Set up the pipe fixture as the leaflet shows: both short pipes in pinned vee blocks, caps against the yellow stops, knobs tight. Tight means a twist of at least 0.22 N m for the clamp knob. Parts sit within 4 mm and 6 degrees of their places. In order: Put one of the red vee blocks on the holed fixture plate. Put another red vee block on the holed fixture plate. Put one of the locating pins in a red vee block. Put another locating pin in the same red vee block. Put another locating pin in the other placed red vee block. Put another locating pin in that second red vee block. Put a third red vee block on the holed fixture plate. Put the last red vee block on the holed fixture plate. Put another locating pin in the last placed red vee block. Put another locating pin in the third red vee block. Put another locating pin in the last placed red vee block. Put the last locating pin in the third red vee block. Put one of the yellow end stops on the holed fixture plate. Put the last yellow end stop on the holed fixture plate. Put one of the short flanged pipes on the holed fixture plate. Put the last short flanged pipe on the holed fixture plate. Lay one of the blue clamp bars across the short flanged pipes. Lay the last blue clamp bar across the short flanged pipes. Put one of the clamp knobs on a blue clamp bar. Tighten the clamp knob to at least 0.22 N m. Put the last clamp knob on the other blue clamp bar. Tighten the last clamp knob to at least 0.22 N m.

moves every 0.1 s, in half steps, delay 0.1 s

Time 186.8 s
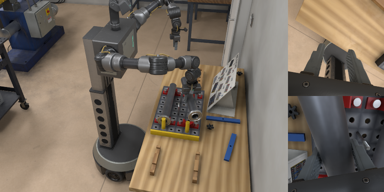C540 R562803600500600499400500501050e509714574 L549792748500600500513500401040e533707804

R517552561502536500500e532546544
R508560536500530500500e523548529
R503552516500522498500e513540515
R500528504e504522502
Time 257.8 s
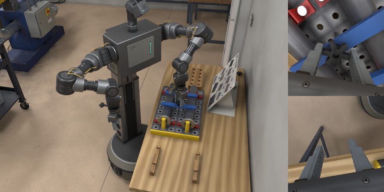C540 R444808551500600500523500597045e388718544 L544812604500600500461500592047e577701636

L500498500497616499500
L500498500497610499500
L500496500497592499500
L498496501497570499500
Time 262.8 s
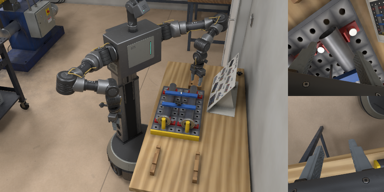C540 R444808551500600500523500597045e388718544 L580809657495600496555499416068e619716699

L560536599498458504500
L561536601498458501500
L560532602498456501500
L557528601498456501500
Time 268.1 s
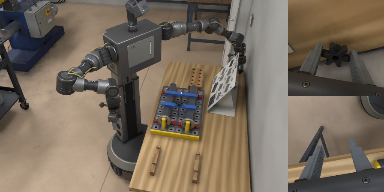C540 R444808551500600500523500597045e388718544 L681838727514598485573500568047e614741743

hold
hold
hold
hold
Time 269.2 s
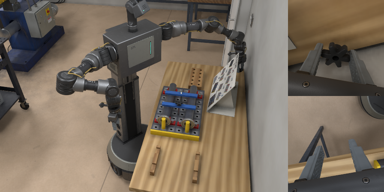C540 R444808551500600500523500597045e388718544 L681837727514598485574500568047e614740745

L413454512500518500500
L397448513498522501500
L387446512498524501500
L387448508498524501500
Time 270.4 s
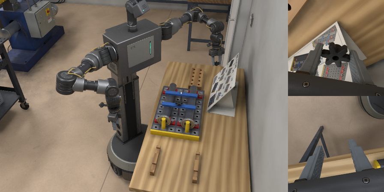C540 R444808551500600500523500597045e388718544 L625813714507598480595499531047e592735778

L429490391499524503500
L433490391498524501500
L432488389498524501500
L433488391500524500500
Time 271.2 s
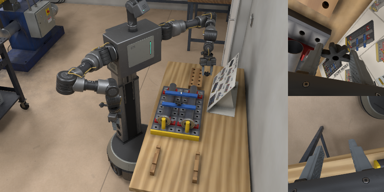C540 R444808551500600500523500597045e388718544 L599809673500598479600500500047e616734741

L433486393498524501500e531460355
L430484397500522500500e522452351
L421484405500522500500e510460352
L414486412500524500500e498468355
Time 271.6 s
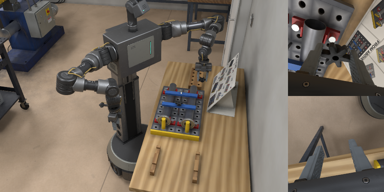C540 R444808551500600500523500597045e388718544 L588806654497598479599500486047e620728720

L402486427498524501500e486464362
L393486440498524501500e471454360
L386490454500524500500e463460360
L388498465501522502500e456478367
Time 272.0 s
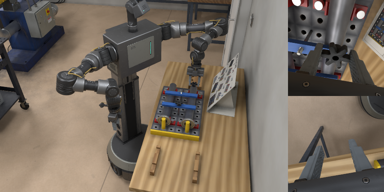C540 R444808551500600500523500597045e388718544 L567803638494598480595499469047e616718685

L409510475501518502500
L437522483499514503500
L467520493498508501500
hold
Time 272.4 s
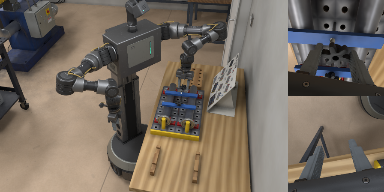C540 R444808551500600500523500597045e388718544 L552805634492598481591500459047e611718670

hold
hold
hold
L500506500
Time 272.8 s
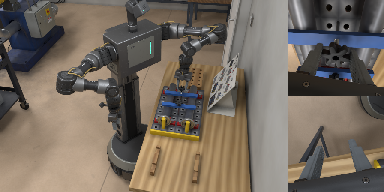C540 R444808551500600500523500597045e388718544 L551806634491598480591500458047e610720668

L501512502503500501500
L501514502
L501512502500500500500
L500508500
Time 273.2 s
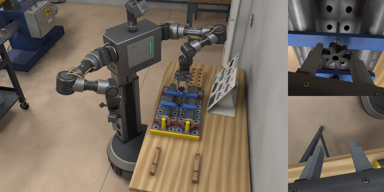C540 R444808551500600500523500597045e388718544 L551808634491598482591501458047e610721668

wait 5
L501502502
hold
hold
L501508502
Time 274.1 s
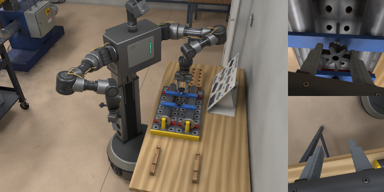C540 R444808551500600500523500597045e388718544 L551809634491598481591500458047e611722668

L501516502500500500514
hold
hold
L500500500
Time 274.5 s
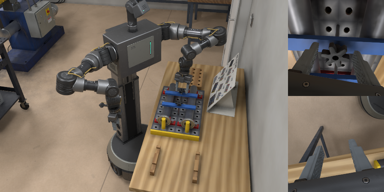C540 R444808551500600500523500597045e388718544 L551811634491598481591500458061e611725668

L500500500503500498500
L500500500511502495500
L499498498521502492500
L499498498528502487500e454456434
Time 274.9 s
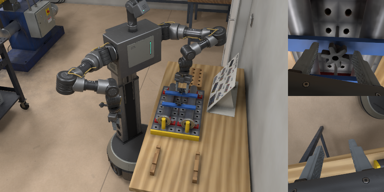C540 R444808551500600500523500597045e388718544 L551811634493599487590501457061e608723664

L499498498526500486500e448448433
L500498500518500491500
hold
hold
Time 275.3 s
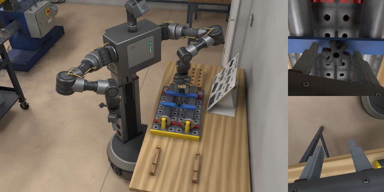C540 R444808551500600500523500597045e388718544 L551811633499600500590501457061e602716655

L504502502500500500460
L501502502500500500460
L499500498500500500460
hold
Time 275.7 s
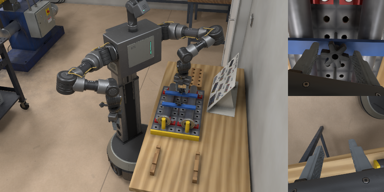C540 R444808551500600500523500597045e388718544 L551811634499600500590501457048e602716655

L499498498499500498460
L499498498500500500490
L499498498500500500490
L499498498499500498490
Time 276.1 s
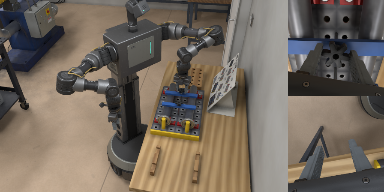C540 R444808551500600500523500597045e388718544 L551811634500600500590500457047e602716655

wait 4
L499502498
L499504498500506500500
L499506498500530500500
L499506498500562500500e498500497
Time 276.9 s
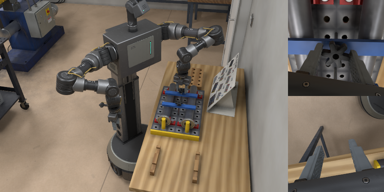C540 R444808551500600500523500597045e388718544 L551811634500600500590501456047e602716655

L499506498500592500500
L499506498498610501500
L499506498498620501500
L499506498498622501500e499504498
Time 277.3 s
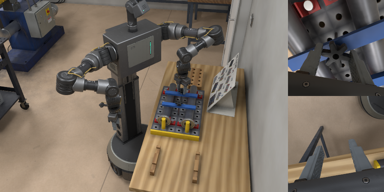C540 R444808551500600500523500597045e388718544 L551811634500600501556501417047e601716655

L499506498498622501500
L499506498498622501500
L498504501498624501500
L498504501498622501500
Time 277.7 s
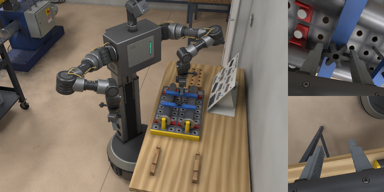C540 R444808551500600500523500597045e388718544 L551811634500600501480501402047e601716654

L498504501499622503500e498504501
L498504501499620503500
L498504501499622503500
L498504501499622503500
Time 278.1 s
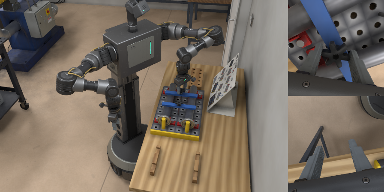C540 R444808551500600500523500597045e388718544 L551811633501600500411501455047e601717654

L499504503499624503500e502504503
L501504502501622502500
L501504502501622502500
L501504502501622502500
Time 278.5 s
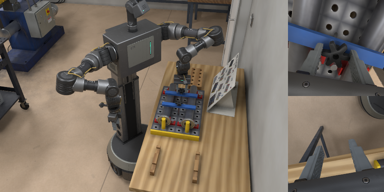C540 R444808551500600500523500597045e388718544 L551811633501600500403501523047e601717654

L501504502501622502500e501504502
L501504502501622502500
L501504502501620502500
L503504501501620502500
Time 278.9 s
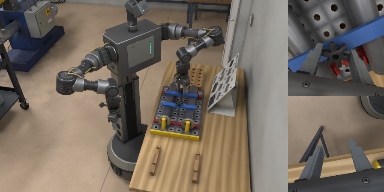C540 R444808551500600500523500597045e388718544 L551812634500600500457501590047e602718655

L503504501501622502500e501502502
L503504501502622499500
L503504501502614499500
L503504501500600500500
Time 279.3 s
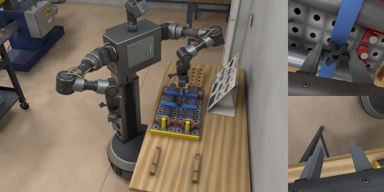C540 R444808551500600500523500597045e388718544 L551812634500600500525500597047e602718655

L502504499500580500500
L502504499502558499500
L502504499502532499500
hold
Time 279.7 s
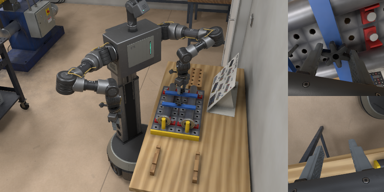C540 R444808551500600500523500597045e388718544 L551812634500600500574500567047e602719655

hold
hold
L502504499500500500514
L502504499500500500512
hold
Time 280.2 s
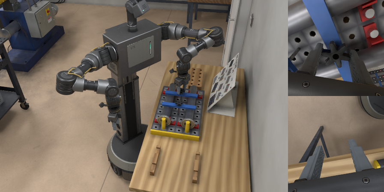C540 R444808551500600500523500597045e388718544 L551812634499600500576501565052e603719655

hold
L500498500502484499500
L498498501502454499500e498492497
L500498500500420500500
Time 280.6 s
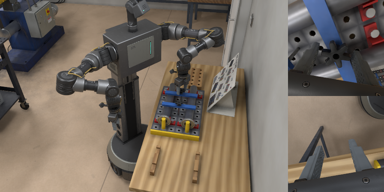C540 R444808551500600500523500597045e388718544 L551812633500600500571500570059e602719655

L501500502500396500500
L501500502500382500500e498496501
L501502502500378500500
L500500500500378500500
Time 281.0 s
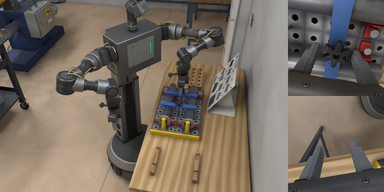C540 R444808551500600500523500597045e388718544 L551812634500600500520500598059e602718655

L500498500500378500500
L500500500500378500500e496496498
L500500500502378499500
L500500500500378500500
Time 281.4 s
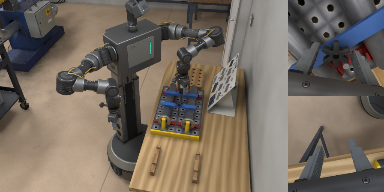C540 R444808551500600500523500597045e388718544 L551812634500600500435500576059e602718655

L500500500500376500500
L500500500500376500500e497496499
L500500500500378500500
L500500500500378500500
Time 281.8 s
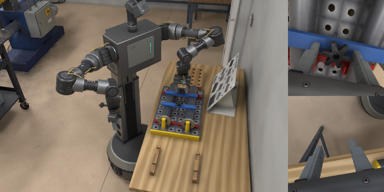C540 R444808551500600500523500597045e388718544 L551812634500600500400500505059e602717655

L498500501500378500500
L500500500502378499500e498496497
L500500500502376499500
L500500500500376500500
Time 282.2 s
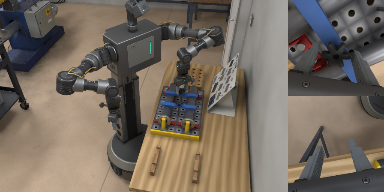C540 R444808551500600500523500597045e388718544 L551812634500600500421500439059e602718655

L500500500500376500500
L501500502500376500500e498494501
L500500500500376500500
L500498500500378500500
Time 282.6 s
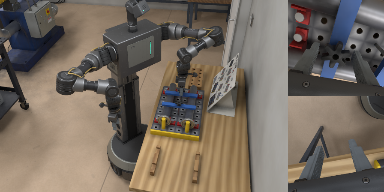C540 R444808551500600500523500597045e388718544 L551812634500600500501500400059e601717655

L500498500502378499500
L501500502503382501500
L498502501500390500500e502496499
L500500500500408500500
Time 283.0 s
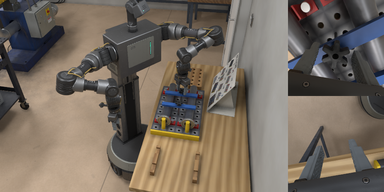C540 R444808551500600500523500597045e388718544 L551812634500600501572500431059e602717655

L500500500500432500500
L500500500500458500500
L499500503500480500500
hold
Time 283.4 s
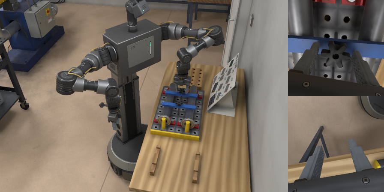C540 R444808551500600500523500597045e388718544 L551812633500600500593500464059e601717655

L500500500
L500500500500500500460
L500500500500500500460
L500500500500500500460
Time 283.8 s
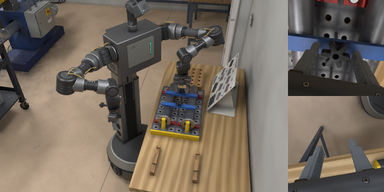C540 R444808551500600500523500597045e388718544 L551812634500600500594500467049e601717654

L500500500500500500460
L500500500500500500490
L500500500500500500490
L500500500500518500490
L500500500500548500500
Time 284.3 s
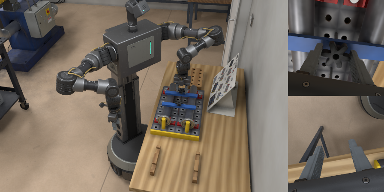C540 R444808551500600500523500597045e388718544 L551812634500600500594500467047e601717654

L500500500500580500500e500498500
L500500500500604500500
L500500500500618500500
L500500500500622500500e503500501
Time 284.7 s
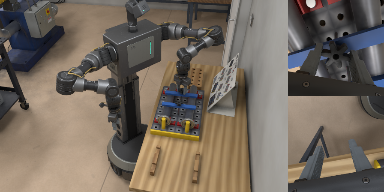C540 R444808551500600500523500597045e388718544 L551812634500600500555500416047e601717654

L500500500498622501500
L500500500498624501500
L500500500500622500500e503500501
L500500500500624500500
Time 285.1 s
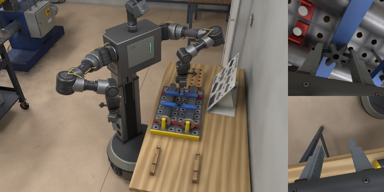C540 R444808551500600500523500597045e388718544 L551812634500600500477500403047e601717654

L500498500498624501500
L500498500499624503500e500500504
L500498500501622502500
L500498500498624501500
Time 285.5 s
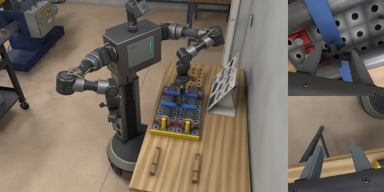C540 R444808551500600500523500597045e388718544 L551812634500600500413500450047e601717654

L500498500498622501500
L500498500501622502500e501496502
L500498500501624502500
L500498500501624502500
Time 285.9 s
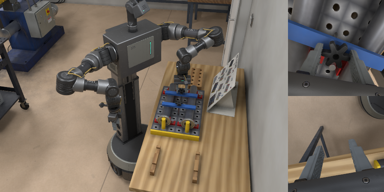C540 R444808551500600500523500597045e388718544 L551812634500600500404500529047e601717654

L500498500501622502500
L500498500501622502500
L500498500501624502500e505498504
L500498500501624502500
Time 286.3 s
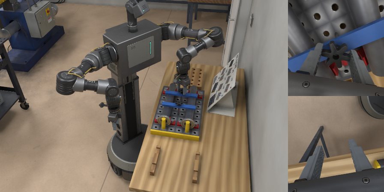C540 R444808551500600500523500597045e388718544 L551812634500600500455500589047e602718654

L500498500501624502500
L500498500501624502500e502498503
L500498500501618502500
L500498500500610500500
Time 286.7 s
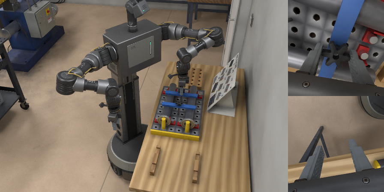C540 R444808551500600500523500597045e388718544 L551812634500600500534500594047e602718655

L500498500500590500500
L500498500500568500500
L500498500500542500500
L500498500500520500500
